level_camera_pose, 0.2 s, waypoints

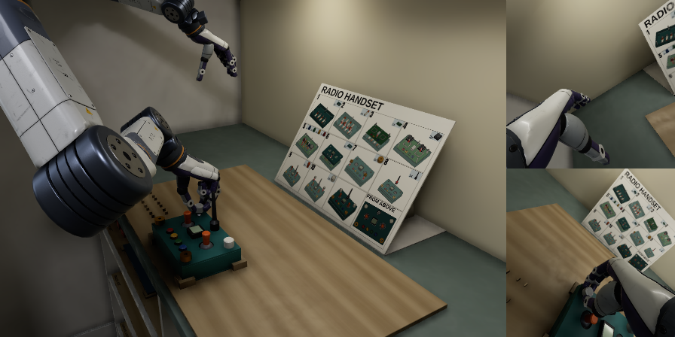R -119 437 818, 0 100 1, 82 -1 57, 10, tips 14 31 123, 24 56 124, 6 57 125, -10 43 56, -22 42 51. L -108 241 1271, 0 100 0, -82 0 -57, 96, tips 15 12 123, 21 -106 124, 4 -106 125, -13 -106 122, -28 -104 102. Base. Camera 509, 0 39 92, 100 0 0
R470609454500600501582499557010t500500500i500500500m500500500r500500500l500500500 L473560568500600500418500443096t500500500i500500500m500500500r500500500l500500500 B500500500

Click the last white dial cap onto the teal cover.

R470610454500600501582499557000t502520493i498492497m499490496l500500501
